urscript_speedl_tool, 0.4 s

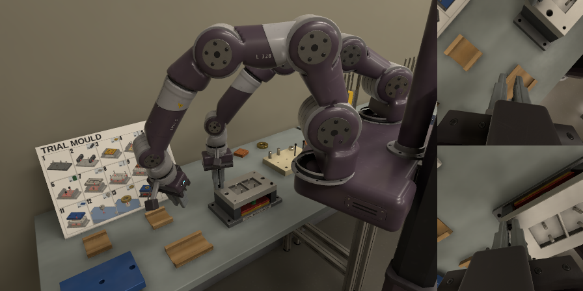R -26 549 820, 0 100 0, 98 0 21, 8. L -131 495 664, 18 91 37, 90 0 -44, 14. Base. Camera 644, -2 44 90, 100 5 0

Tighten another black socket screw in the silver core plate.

speedl(in_tool([0.001, 0.001, 0.000, 0.02, 0.00, 0.28]), a=5) # right
rq_move(255) # right
speedl(in_tool([0.000, 0.000, 0.000, 0.00, 0.00, 0.00]), a=5) # left
rq_move(216) # left
set_base([0.000, 0.000, 0.000])
